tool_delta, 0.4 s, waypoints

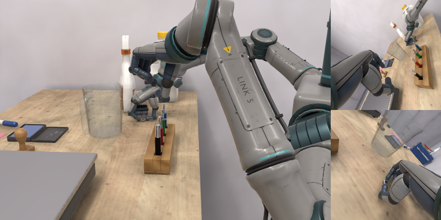R -77 384 1077, -4 100 -1, -97 -4 -26, 3, tips 18 32 104, 19 63 105, 6 36 87, -9 31 78, -18 32 70. L -31 173 669, -32 92 22, 48 35 -80, 15, tips 18 -24 104, 17 -72 105, 6 -36 87, -9 -32 78, -18 -32 70. Camera 381, 0 30 95, 100 0 0

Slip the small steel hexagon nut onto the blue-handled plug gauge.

R500500502499500500499t500501500i500496499m500499498r500500499l501500499 L500500500500500500499t500500501i501500500m500500500r500500499l500499500
